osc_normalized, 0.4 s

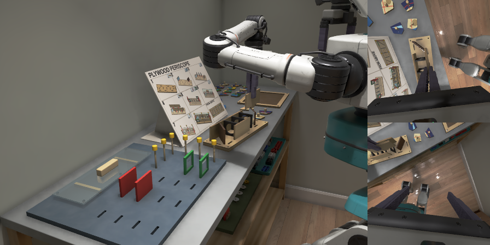R 336 -163 295, 0 0 -100, 0 -100 0, 128. L 475 104 160, -1 1 -100, -91 -42 1, 5. Base. Camera -465 907 483, 83 -45 -34, -48 -88 -2

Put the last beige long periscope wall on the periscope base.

[0.000, 0.000, 0.000, 0.000, 0.000, 0.000, -1.00, 0.072, -0.187, -0.124, 0.004, -0.002, -0.023, 1.00, 0.000, 0.000, 0.000]
